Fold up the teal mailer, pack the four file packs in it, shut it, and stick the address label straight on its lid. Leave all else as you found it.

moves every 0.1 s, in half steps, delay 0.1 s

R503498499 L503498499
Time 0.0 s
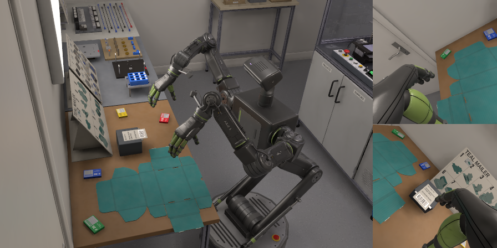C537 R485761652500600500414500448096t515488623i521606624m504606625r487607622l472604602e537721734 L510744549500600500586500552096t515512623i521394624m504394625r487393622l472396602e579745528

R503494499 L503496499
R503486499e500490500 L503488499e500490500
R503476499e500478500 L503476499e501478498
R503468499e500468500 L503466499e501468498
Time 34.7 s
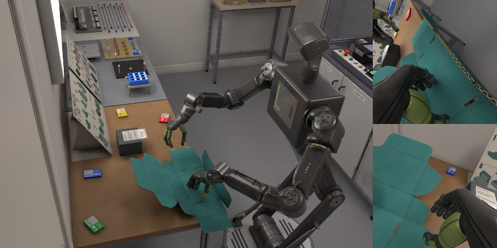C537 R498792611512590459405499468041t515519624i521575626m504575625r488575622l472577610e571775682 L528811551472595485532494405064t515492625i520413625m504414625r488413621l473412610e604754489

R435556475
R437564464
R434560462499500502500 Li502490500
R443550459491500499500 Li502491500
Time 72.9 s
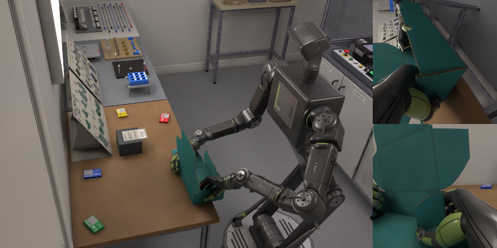C537 R513813586505551414419451467057t532519623i521591625m504591625r488585622l473587609e596790665 L534808542438572469538493408004t514458621i521440624m504439623r488439621l472439609e615745478

L501500506504502491500t500502500i503500500m500500499r500499500l500500499
L501498513504500486500t500504500i502498500m500497500r500497500l500498500
L501494517505498482500t500501500i501500500m500499500r500499500l500499501
L499492516504498479500t501500500i501498500m500498500r500498500l500497501
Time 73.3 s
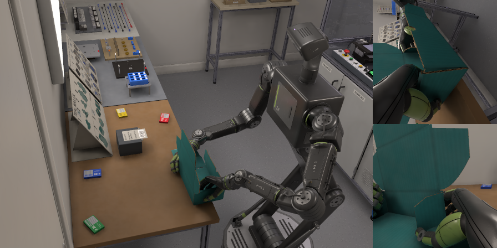C537 R513813586505551414419451467057t532519623i521590625m504591625r488585622l473587609e596790666 L534808543444578472537493407011t513464622i524438625m504437623r488437621l473438609e611741478

L499494516504500479500t501506500i500493500m500493500r500493500l500490500
L499498516506500480500t502522501i499480501m500482502r500485501l499481501
L497502515507500478500t503513501i498492501m500492502r500493501l499487501
L496506509507500478500t502521500i498486500m500485501r500486501l500486499e465468511
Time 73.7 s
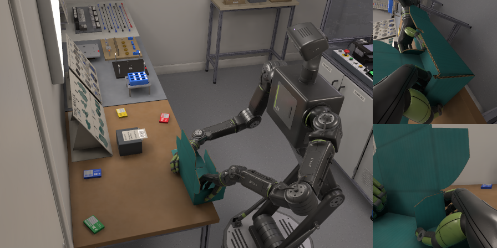C537 R513813586505551414419451467057t532519623i521590625m504591625r488585622l473587609e596790666 L534808545457587475536491407037t514478623i524426625m504426625r488427621l472424610e604735480

R506516499 L497510505507500481500t500521500i498481500m500480500r500479500l501486497
R507496500 L498514503506500487500t500517500i499482500m500482500r500481500l501487497
R508476498503498502500t487484501i500500501 L499518502
R506476499504496491500t487484501i500502501m500502500r500503500l500503499 L503524502i500493499
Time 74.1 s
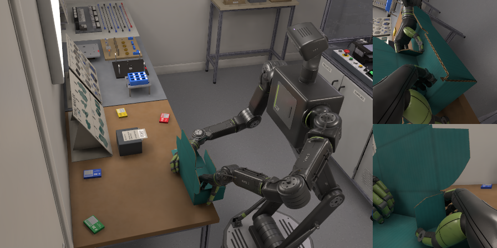C537 R513811586505552414419452466060t527515624i520590625m504591625r488585622l473587609e596790668 L533810547468592480535491407076t515500624i521412626m504406625r488407622l473408608e600732481

R506486499503494481500t490489500i501501500m500501500r500505500 L506530499i501491499l500499500
R503488495504492476500t492486500i502508500m500507500r500512500l500510497 L503530495i502489499
R500490496503492473500t494490499i502506499m500504500r500509500l500505499 Lt500500501i503487499
R500490496503492473500t496489499i502509500m500506500r500508500l500505498 Li503485499l500499500
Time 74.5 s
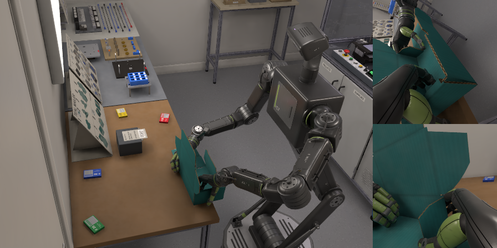C537 R514809586517551416414467462078t517501625i519594626m504595626r488594622l473594607e590787672 L534811547466592482534494406077t515501624i518413625m504406625r488406622l473407607e601733481

R499492502504492476500t498495499i502506499l500503499 Li504485499l500498499
R488490533503494485500t500498500 Li504484498l500498499
R476488570i502501500 Lt500499500i505483498
R474486592i500499500 Li505483498
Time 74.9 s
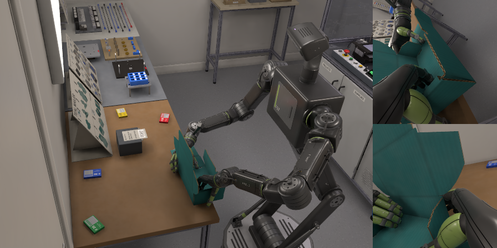C537 R513807591528549417411481458090t515494624i522601625m504599625r488599622l473597606e586784677 L534811547466592482535495406078t515501625i518410625m504406625r488406622l473407608e601733481

R477486595i499497501 Li506483498
R476484596
R483482589503502499500t500506500i500493500m500494500r500495500l500495502 Li507498499
R518486561513506494500t500505501i500498500m500499500l500498501e523472565 Lt500501500i507503501
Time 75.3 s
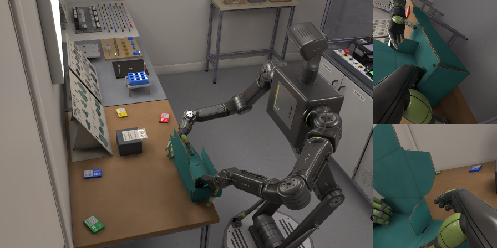C537 R508803612528549418411480458089t515495624i521599626m504599625r488599622l473597606e586780687 L533812547466592483535495406086t515500625i518394623m504405625r488406622l473408608e601733481

R556490531525512490500t500516502i500493501m500496500r500495500l499498501 Li507505501
R574488522531516489500t500508500i500493500m500491500r500492500l499492501 Li508508502
R577484521528514490500t500507499i500490500m500488500r500489500l500489502 Li508510503
R584490521523510494500t500503498i500492499m500488500r500489500l500487501 Li508512503
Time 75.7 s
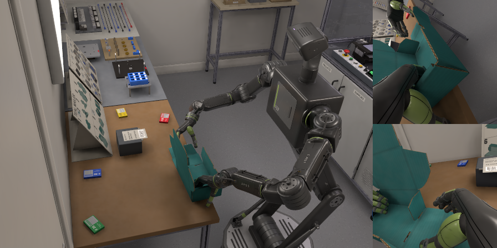C537 R519801620524563426407494465067t515508626i521589626m504590626r488590622l472589609e596770706 L533812547466592483535495406086t515501625i519394622m504406625r488406622l473408608e601733481

R592498519516508498500t500507499i500490499m500488499r500488500l500488500 Li508514503
R599504516509504501500t500510500i500489500m500488500r500488500l500496500 Li508515503
R598506514505500503500t500511500i500488500m500493500r500495500l500496500 Li507516503
R562504507t500508500i500495500m500495500r500495500l500498500 Li507518503
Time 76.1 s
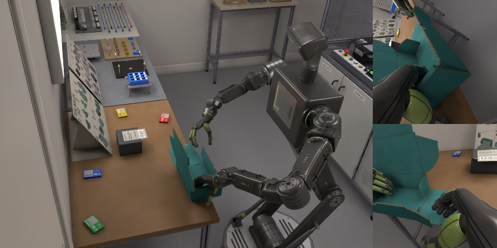C537 R540802625521570432405498469045t515516624i521577625m504575625r488575622l473577609e612760716 L532812548466592483535496407085t515501625i520397623m504406625r488406622l473408608e600733482

R522500500t500503500i500501500m500497500l500497500 Li507519503
R502500497500498500500i500498500m500499500 Li506520503
Rt500509498i500493499m500497499 Li505520503
Rt500502500i500496500m500499500 Li505521503
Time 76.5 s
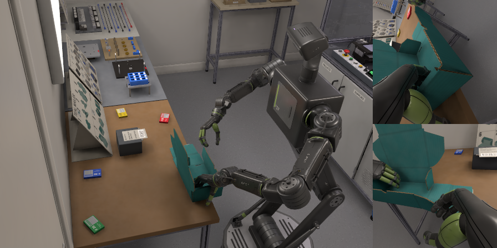C537 R545802626520571432405497469037t515521624i521574626m504572625r488572622l473574609e614759717 L532811548466592483535496407083t515501625i522400624m504406625r488406622l473408608e600733482

Rt500508499i500497500m500497500 Li505521502
Rt500497501i500502501m500501501 Li504521502
R502498497i500501500 Li504522502l499497499
R504496493 Li504521501
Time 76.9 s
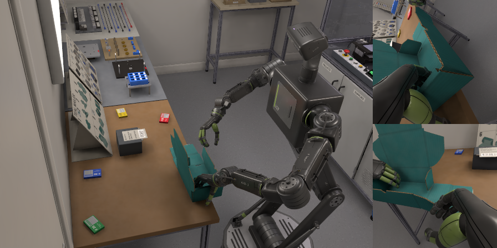C537 R545802626520571432405497469029t515526624i521570626m504570625r488572622l473574609e613759717 L533811549466592483535496406082t515501625i522404625m504406625r488406622l473407608e600733482

Li504520501
Rt500499500
R501500498
Li503516501
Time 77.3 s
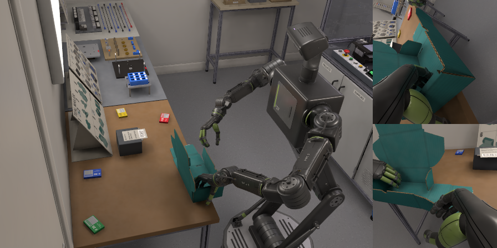C537 R546802625520571432405497469033t515523624i521571625m504571626r488572622l473574609e614759716 L533811549465592484535496406080t515501625i522408626m504406625r488406622l473405607e600733482

R499500497
R495504497 Li503515501
R492508495 Li502514501
R499510476500498500500
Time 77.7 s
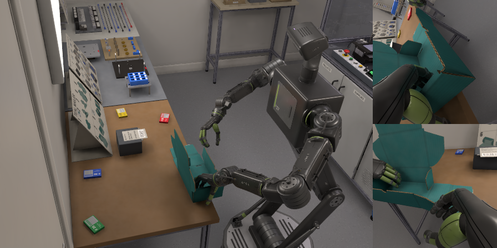C537 R545803625520571432405497469033t515523624i521571625m504571626r488572622l473574609e613760716 L533811549465592484535496406080t515501625i522408626m504406625r488406622l473405607e600733481

R508508455
R487502451501500498500 Li503513501
R456498457502500497500
R445498460502500494500 Li503513500
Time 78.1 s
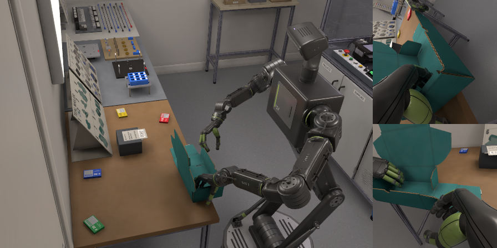C537 R543804617522571432405498468033t515523624i521571625m504571626r488572622l473574609e609769708 L533811549465592483535496406080t515501625i521407626m504406625r488406622l473405607e600733482

R452498457t500501500m500499500r500499500l500499500 Li503513500
R467496452 Li503512500
R479496448t500504500i500498501m500496500r500496500l500497500
R495496452t500508499i500498500m500498499r500496500l500495500 Li503511501
